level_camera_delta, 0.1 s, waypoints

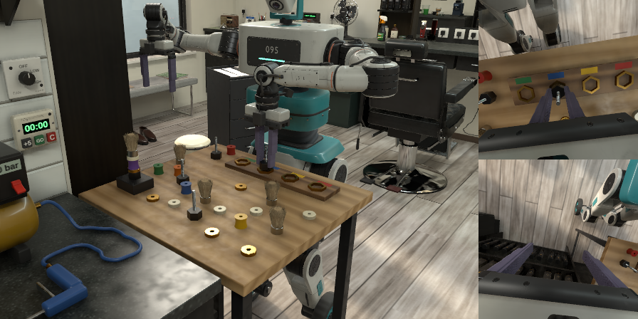R -295 362 1635, 0 100 0, 80 0 -61, 128. L 80 497 1229, 0 100 0, 75 0 -66, 31. Base. Camera 542, 0 37 93, 100 0 0

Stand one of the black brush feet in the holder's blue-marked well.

L500503500500500500469 B499500500
